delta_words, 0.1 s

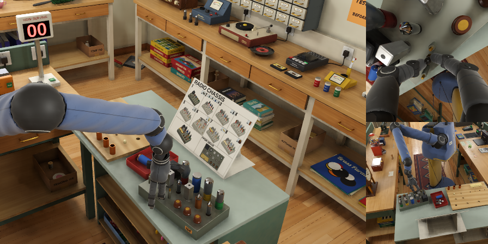R -19 1047 1182, 1 97 24, -15 23 -96, 34, tips 0 -13 174, 15 16 176, -15 72 178. Base. Camera 1127, 3 53 85, 100 -6 0

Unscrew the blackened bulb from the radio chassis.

R right 1 up 1 near 5 ccw 18 close 15t500511495i500490496m500500500
